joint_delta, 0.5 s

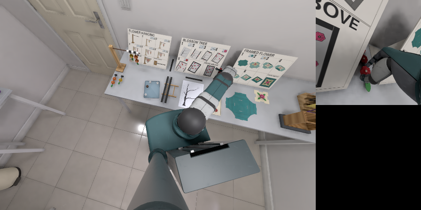R joints 56 95 33 12 5, 507 -620 19, 8 -2 -100, 51 -86 5, 17, tips 15 24 124, 15 68 125, 6 43 72. Torso joints 750. Base. Camera -5 160 915, 35 -8 -93, -22 -97 0

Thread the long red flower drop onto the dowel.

R501471548481499484t501511498i501490498m500500494 B500500500
